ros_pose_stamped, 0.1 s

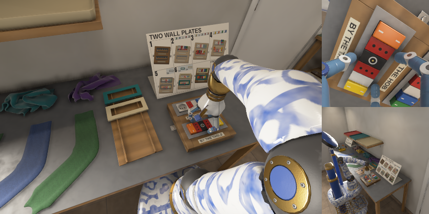R 279 -130 55, 0 0 -100, 100 3 0, 75, tips 0 -45 147, 39 23 146, -39 22 146. Base. Head -16 50. Camera 14 130 535, 62 -18 -77, -28 -96 0
pose: {position: {x: 0.2790, y: -0.1305, z: 0.0548}, orientation: {x: -0.696, y: -0.718, z: -0.002, w: 0.000}}
gripper: {position: 0.0745}
thumb: {thumb_x: 0.0000, thumb_y: -0.0451, thumb_z: 0.1465}
index: {index_x: 0.0394, index_y: 0.0228, index_z: 0.1465}
middle: {middle_x: -0.0391, middle_y: 0.0225, middle_z: 0.1462}
base: {forward: 0.0000, left: 0.0000, turn_left: 0.000}
head: {pan: -0.282, tilt: 0.874}

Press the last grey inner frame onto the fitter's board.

pose: {position: {x: 0.2790, y: -0.1304, z: 0.0506}, orientation: {x: -0.696, y: -0.718, z: -0.002, w: 0.000}}
gripper: {position: 0.0743}
thumb: {thumb_x: 0.0000, thumb_y: -0.0453, thumb_z: 0.1464}
index: {index_x: 0.0393, index_y: 0.0229, index_z: 0.1464}
middle: {middle_x: -0.0392, middle_y: 0.0224, middle_z: 0.1462}
base: {forward: 0.0001, left: 0.0002, turn_left: 0.000}
head: {pan: -0.284, tilt: 0.873}
